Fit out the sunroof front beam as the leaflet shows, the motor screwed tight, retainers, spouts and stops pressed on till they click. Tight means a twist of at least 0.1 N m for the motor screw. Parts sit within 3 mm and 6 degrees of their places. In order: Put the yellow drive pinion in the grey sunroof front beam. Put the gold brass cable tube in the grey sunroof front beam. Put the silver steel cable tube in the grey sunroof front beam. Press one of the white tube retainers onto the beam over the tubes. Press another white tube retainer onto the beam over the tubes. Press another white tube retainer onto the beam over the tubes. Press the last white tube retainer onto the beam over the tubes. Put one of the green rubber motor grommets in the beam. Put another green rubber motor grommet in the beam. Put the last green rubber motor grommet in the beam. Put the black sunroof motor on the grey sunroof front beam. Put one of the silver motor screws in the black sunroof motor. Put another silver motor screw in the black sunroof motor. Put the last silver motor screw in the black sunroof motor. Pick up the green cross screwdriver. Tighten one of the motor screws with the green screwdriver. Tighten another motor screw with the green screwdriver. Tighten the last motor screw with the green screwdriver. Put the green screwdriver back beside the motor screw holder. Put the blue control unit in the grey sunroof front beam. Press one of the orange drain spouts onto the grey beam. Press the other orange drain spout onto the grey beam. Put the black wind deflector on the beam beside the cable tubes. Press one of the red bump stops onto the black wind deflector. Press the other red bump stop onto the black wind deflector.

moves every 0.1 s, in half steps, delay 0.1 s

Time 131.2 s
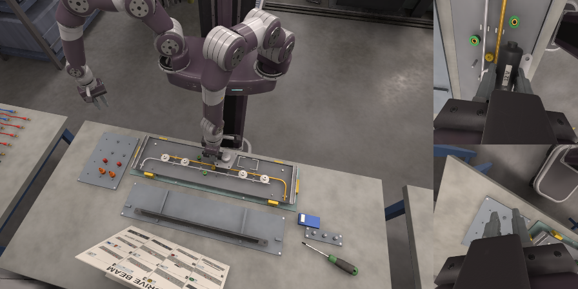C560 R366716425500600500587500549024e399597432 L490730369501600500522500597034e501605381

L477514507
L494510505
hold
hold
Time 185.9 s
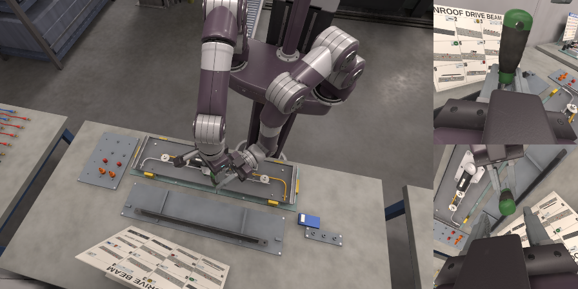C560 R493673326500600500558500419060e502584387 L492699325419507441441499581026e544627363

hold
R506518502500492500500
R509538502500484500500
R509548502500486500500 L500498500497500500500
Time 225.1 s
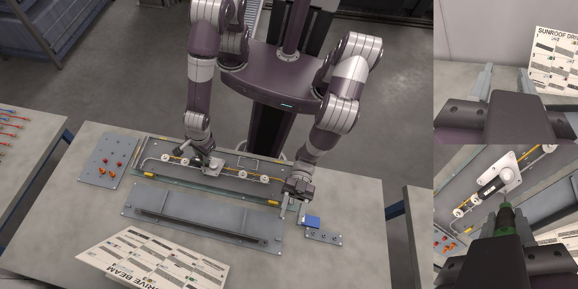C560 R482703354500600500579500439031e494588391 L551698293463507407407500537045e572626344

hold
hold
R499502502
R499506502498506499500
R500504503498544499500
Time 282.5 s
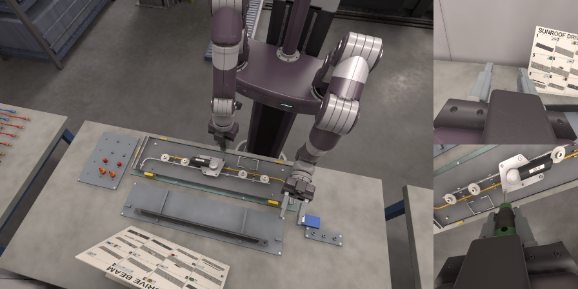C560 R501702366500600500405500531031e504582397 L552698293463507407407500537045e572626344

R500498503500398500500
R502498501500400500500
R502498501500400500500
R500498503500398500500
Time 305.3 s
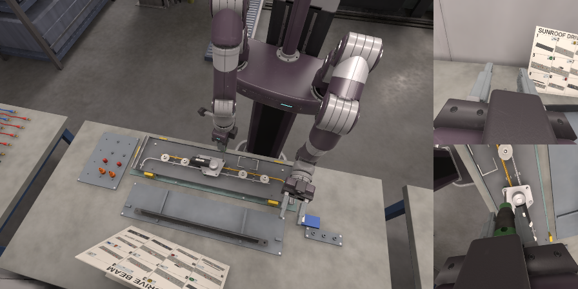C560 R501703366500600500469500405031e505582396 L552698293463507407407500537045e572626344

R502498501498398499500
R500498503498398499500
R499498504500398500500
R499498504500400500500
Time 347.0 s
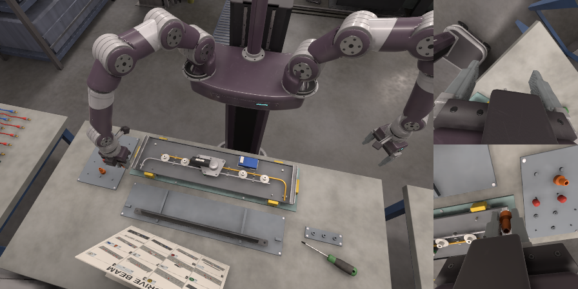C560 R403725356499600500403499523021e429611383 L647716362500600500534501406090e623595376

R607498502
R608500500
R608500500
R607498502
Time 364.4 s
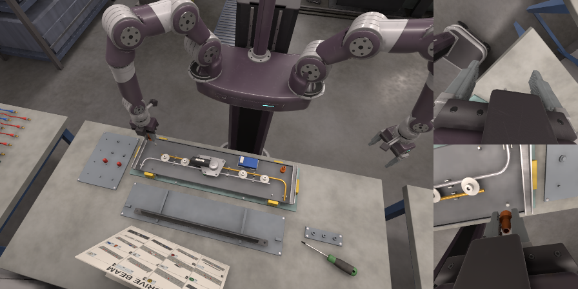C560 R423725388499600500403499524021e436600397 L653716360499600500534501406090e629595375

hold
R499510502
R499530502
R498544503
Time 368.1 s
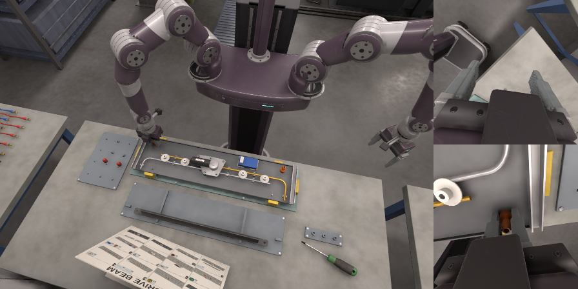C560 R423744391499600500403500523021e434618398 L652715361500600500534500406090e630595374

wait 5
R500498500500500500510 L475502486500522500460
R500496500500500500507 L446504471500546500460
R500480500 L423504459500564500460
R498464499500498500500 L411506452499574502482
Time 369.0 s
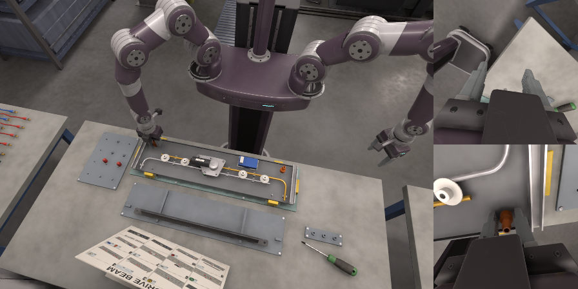C560 R423744391499600500403499523028e434618398 L647716357500600501517501401050e627594371

R498448496500494500500 L406506448499580502500
R499440489500490500504 L405506450499580502500
R500444470501482498500 L405508450499580502500
R499458452501472498500 L405508450499580502500
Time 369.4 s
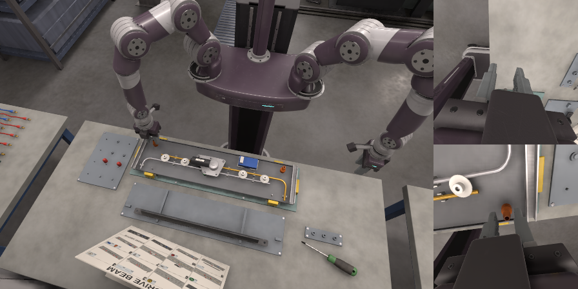C560 R423733390499600500402499519032e438609400 L627718346501600501459501409032e615594359

R499474436498462499500 L405508447499582502500
R498490430498458499500 L405508447500580503500
R499498429500458500500 L405506447500580503500
R498500428500458500500 L403506449499580502500
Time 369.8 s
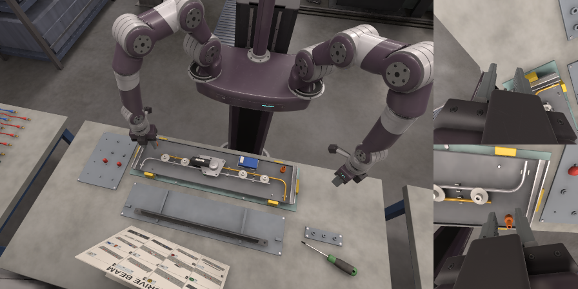C560 R423727377499600500400499493032e442605393 L606720334501600501414501449032e599595349

R499500429498458499500 L405508450499580502500
R500498427498458499500 L405508450499580502500
R500498427498458499500 L406506448498580503500
R499498429498456499500 L406506448499582504500
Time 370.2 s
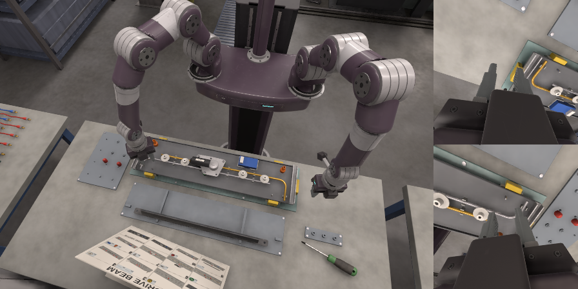C560 R423727360500600501407500462032e444608385 L585722322502600501400502508032e582598342

R499498429497458500500 L406508448500580503500
R500498427497458500500 L405508447499580502500
R501500430498458499500 L406506448499580502500
R501500430498458499500 L406506448500582503500
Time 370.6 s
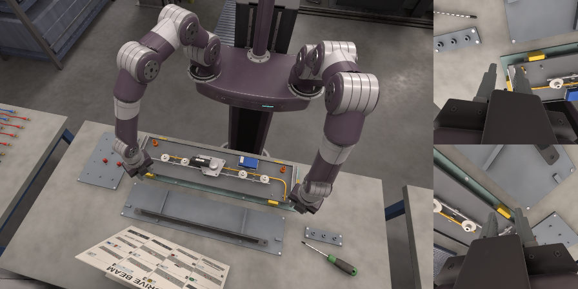C560 R423727344500600500425500434032e446613377 L564724310502600500424501565032e567603339

R501498430497458500500 L406506448500580503500
R501498430499460502500 L407508447499580502500
R501500430499460502500 L409510448499580502500
R501506433498460499500 L414516451500574503500
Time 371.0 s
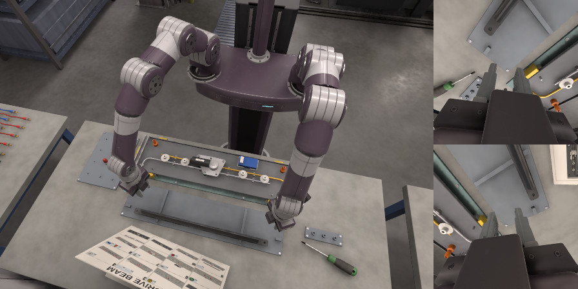C560 R423727328500600500450500413032e448620369 L543725298502600500476500597032e554612337

R500518444498466499500 L431532462499558504500
R502530458497476500500 L455548476498538503500
R501532476497486500500 L479546489499520502500
R502532491499494502500 L496534499499508502500
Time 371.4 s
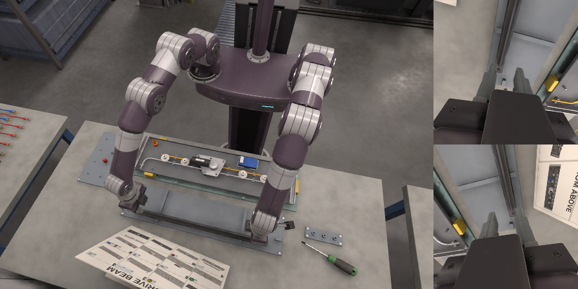C560 R423732315501600500474501403032e448630363 L528732290501600500520500598032e546625335

R501526498499498502500 L502516501
R502516501
R503508502
hold
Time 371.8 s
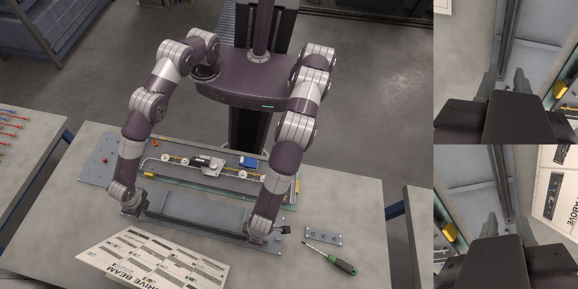C560 R423738313500600500477500403032e448637362 L527737289500600500524500597032e545630334

R502498501 L503500500
hold
hold
hold
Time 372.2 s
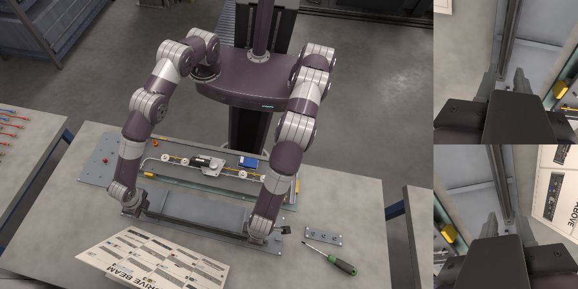C560 R423738313500600500477500403032e448637362 L527737289500600500523500597032e545630334

R503496502
L503496502
hold
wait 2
R503512502 L501514498
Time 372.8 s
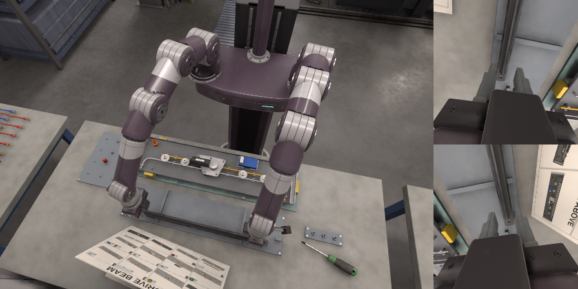C560 R423738313500600500477500403032e448637362 L527737289500600500523500597032e546630334

R506528502 L502532497
R504534501 L502536497
R502532501 L501532498
R502526501 L502526501
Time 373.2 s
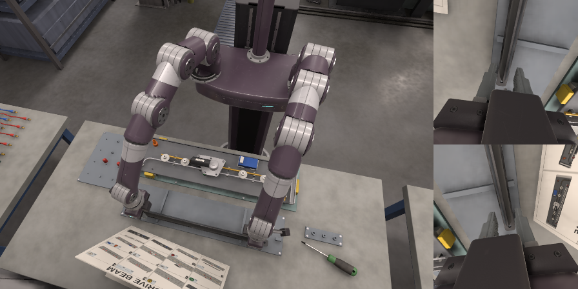C560 R424743313500600500477500403032e448642361 L527743288500600500523500597032e546636333

R502520504 L502520504
R503508502 L502510504
hold
hold
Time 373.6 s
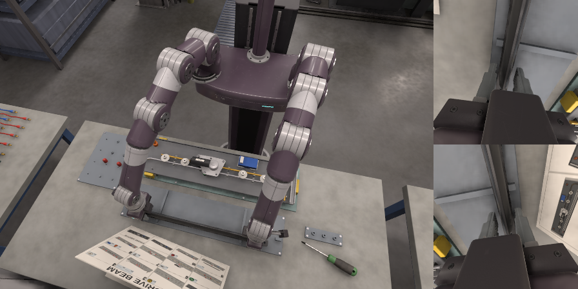C560 R424748313500600500477500403032e448646361 L527748288500600500523500597032e545640333

R500498503499500502468 L502498501499500502468
hold
R502496501500500500500 L502498501500500500500
hold
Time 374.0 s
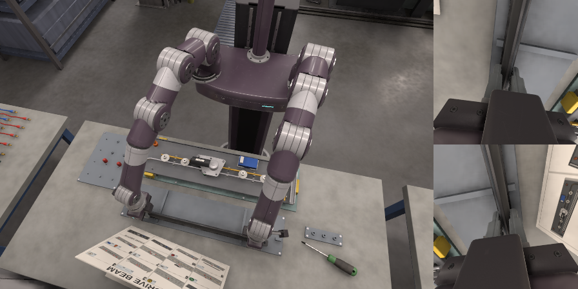C560 R424748313500600500477500403016e448646361 L527748288500600499523501597017e546640333

hold
hold
R505468504500498500500 L504468505
R507440510 L504440511500498500500
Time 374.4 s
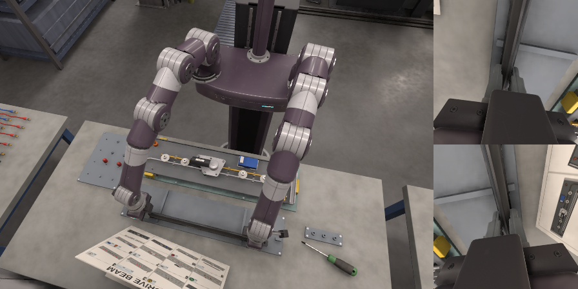C560 R424748313500600500477500403016e448646361 L527748288500600500523500597016e546640333

R514440544 L511440541
R522458580 L520458576
R527476599 L524474597
R528492608 L525488605
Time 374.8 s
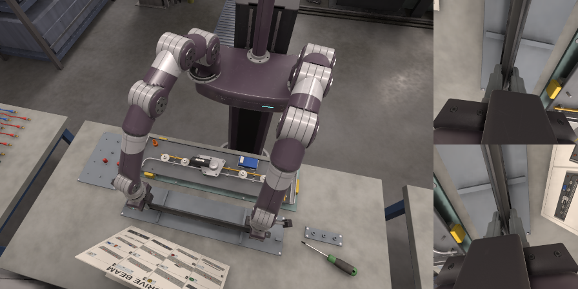C560 R426737322499600499477499403016e449629365 L529737296499600499523501597016e546624336

R528498608 L525496605
R528498602 L523498601
R525498592 L521498591503500500500
R523500578501500496500e499484534 L519500577
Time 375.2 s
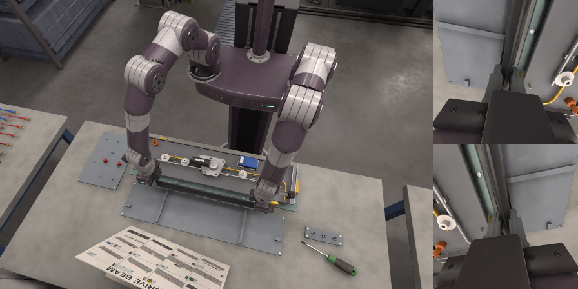C560 R431736345498600499477499403016e449618374 L535736319500600499523501597016e545614341

R519502555 L513504555
R514504534 L509504535
R509504517 L503502515
L501502506500500500500
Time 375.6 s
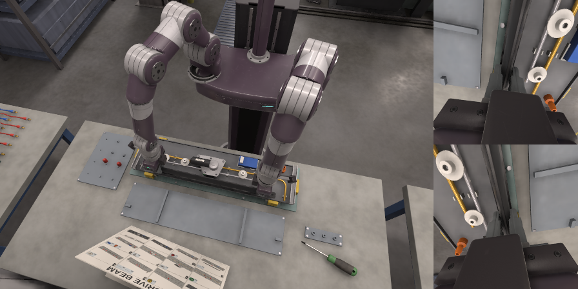C560 R434737357499600500477499403016e449615379 L538737332500600500523500597016e544612344

hold
hold
hold
R504502501 L500502503
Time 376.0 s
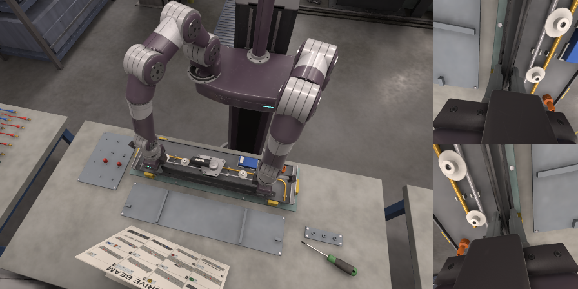C560 R434738358499600500476500403016e449615379 L538737332500600500523500597016e544612344

R503508500 L500508503
R503510500 L502510501
R503510500 L502510501
R502510501 L503510502
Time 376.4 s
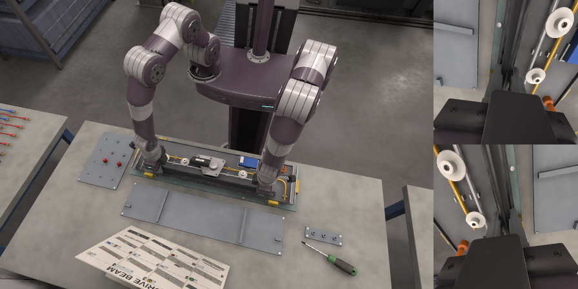C560 R434739358500600500477500403016e449617379 L538739332500600500523500597016e544613343

R502508501 L503510502
R502508501 L502508501
R502508501 L502508501
R502510501 L502510501
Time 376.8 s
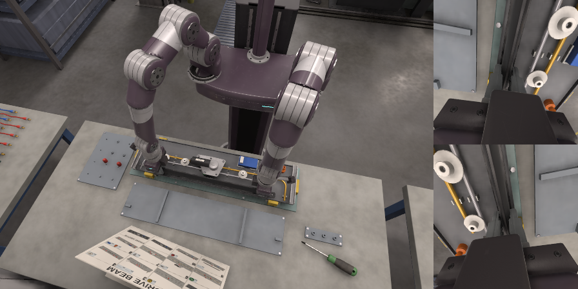C560 R434742358500600500477500403016e448619378 L538741333500600500523500597016e544616343

R502508501 L502508501
hold
hold
R502498501
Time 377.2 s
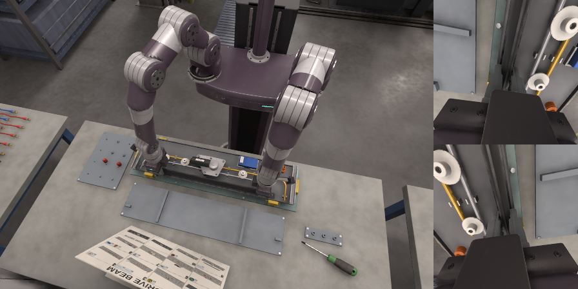C560 R434743358500600500477500403016e448620378 L538743332500600500523500597016e543617342

hold
hold
hold
R502498501500500500510 L502500501500500500510
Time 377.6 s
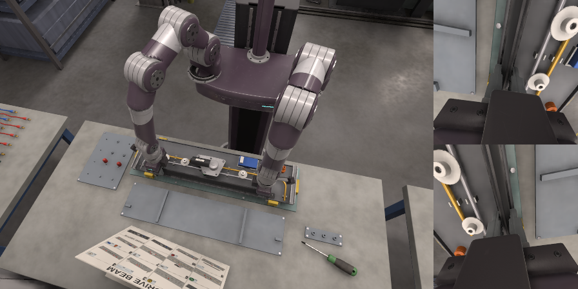C560 R434743358500600500477500403016e448620378 L538743332500600500523500597016e543617342

R502498501500500500508 L502500501500500500508
hold
hold
R502492501 L503492502
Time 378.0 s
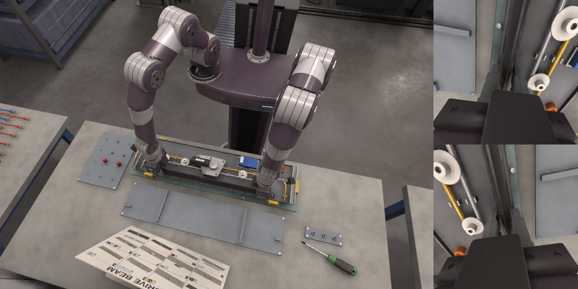C560 R434743358500600500477500403024e448620378 L538743332500600500523500597024e543617342

R500472503 L502470501
R500450503500498500506 L502446501
R496430505500500500500 L503424502
R484426508500506500500 L513416503500494500500
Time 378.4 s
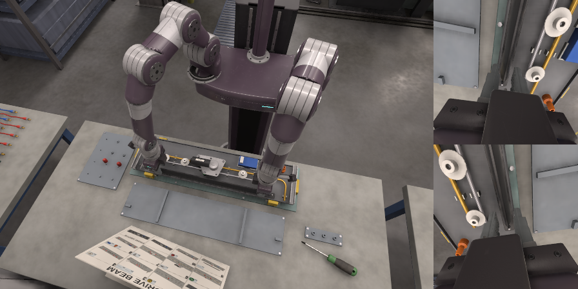C560 R434736358500600500477500403030e449615379 L538735332500600500523500597024e544611344

R448452515500524500500 L548434499500482500500
R415480523502542501500 L584456496501470498500
R401494524502550501500 L600476494501464498500
R398500528502552501500 L609488496501462498500
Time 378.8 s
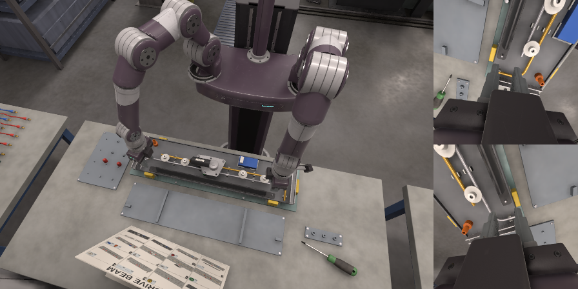C560 R420727361500600499456499410030e444608385 L551722332500600499507501600024e554598348

R397500529502554501500 L613492501500460500500
R397498529502554501500 L613492504500460500500
R397498529500552503500 L612492508501460498500
R395500528500552503500 L614494512501460498500
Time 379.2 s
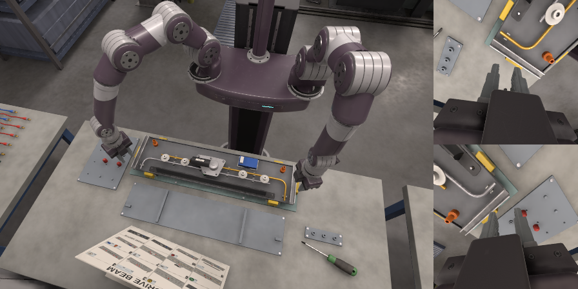C560 R397727367501600500424500435030e432613391 L575720332499600500477500597024e573595347

R397500529500552503500 L613494516500460497500
R398504528500552503500 L613492521500458497500
R405520525500548503500 L611492527501458498500
R419540523500540503500 L608492533500460500500
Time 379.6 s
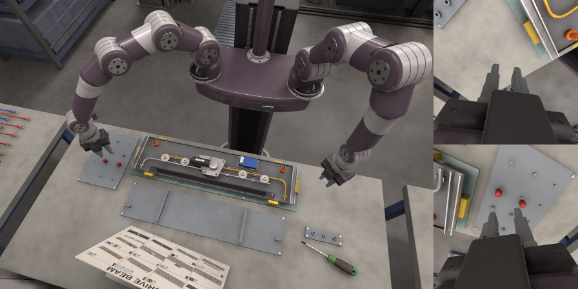C560 R375728372500600500405500468030e421622396 L599719336500600500448500586024e592594350

R449558517499526502500 L608492537500460497500
R478564509499512502500 L607492542501460498500
R493552502 L605494548501460498500
R502534501 L604494552501460498500
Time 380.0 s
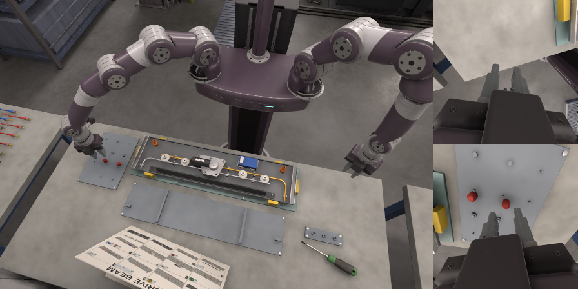C560 R365740375501600500401501484030e415639398 L622717344499600499425500566024e610593358

R504518501 L603494554501460498500
L597494554501462498500
L584494552501466498500
L572494545502472497500
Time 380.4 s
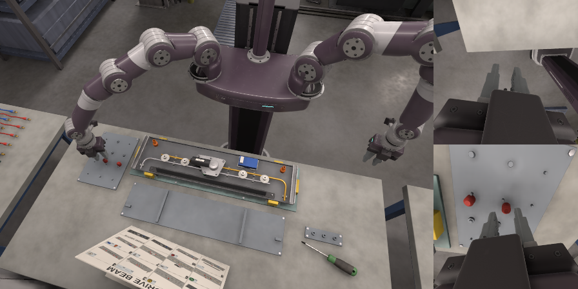C560 R365744375500600500401500484030e414643398 L643716355499600499409500542024e623594369

L553496533502478497500
L533498523501486498500
L519500512
hold
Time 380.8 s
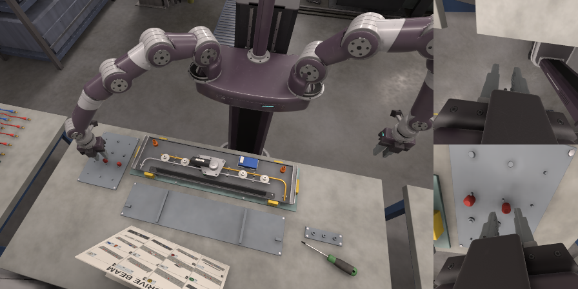C560 R365744375500600500401500484030e414643398 L653715361500600500404500528024e628595376

hold
R499498502
hold
hold
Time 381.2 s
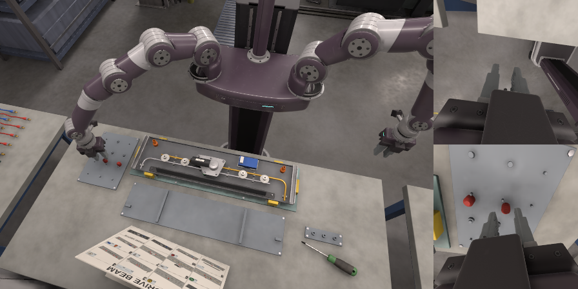C560 R365744375500600500401500484030e414643398 L653715361500600500404500529024e629595376

L499500502500498500500
hold
hold
R502502501
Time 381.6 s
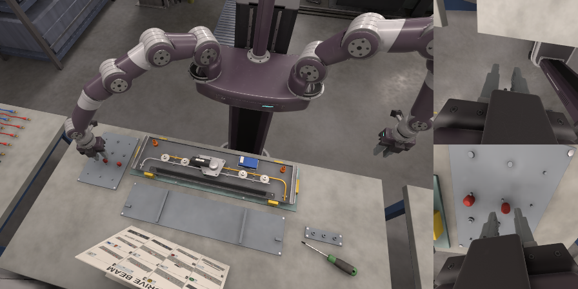C560 R365744375500600500401500484030e414643398 L653715361500600500404500528024e629595376

R502518501
R501534498
R500534500
R502526501
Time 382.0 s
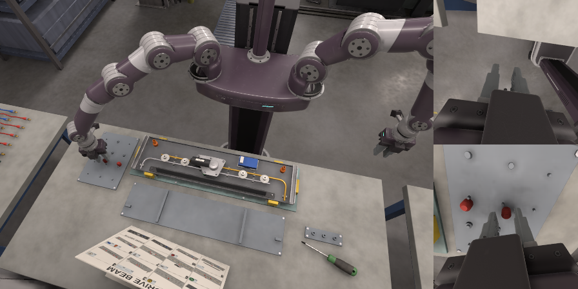C560 R365749374500600500401500484030e414648398 L653715361500600500404500528024e629595376

R502514501
hold
hold
R500498503500500500470
hold
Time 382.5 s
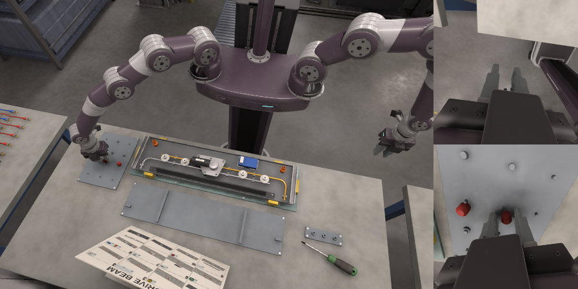C560 R365752374500600500401500484030e414651398 L653715361500600500404500528024e629595376

hold
R502500501
hold
hold
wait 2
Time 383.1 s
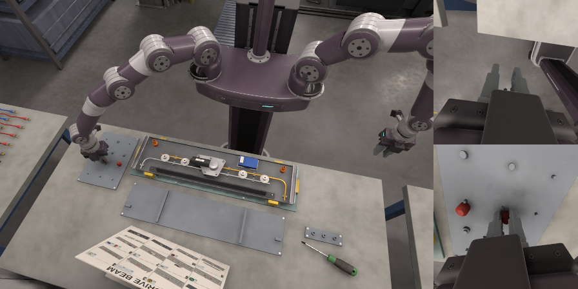C560 R365752374500600500401500484014e414651398 L653715361500600500404500528024e629595376

R500500500
hold
hold
R500474500
R501446498500498500500
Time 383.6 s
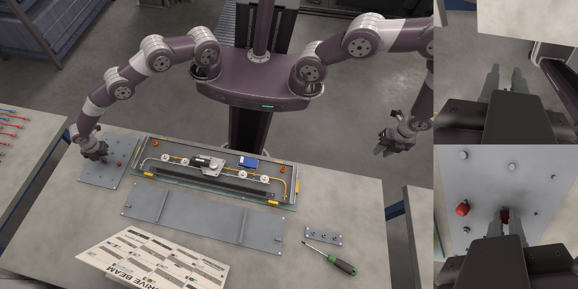C560 R365751374500600500401500484014e414652398 L653715362500600500404500528024e629595376

R503418500
R510402500501496498500
R533404493501488498500
R562424485501480498500
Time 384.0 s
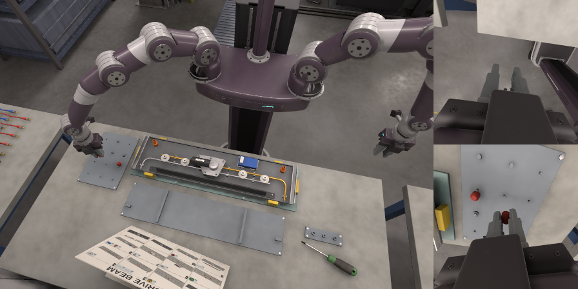C560 R367733374499600500402499481014e415635397 L653715361500600500404500528024e629595376

R586454480501470498500
R602482475500464497500
R608494472500464497500
R606498473501464498500
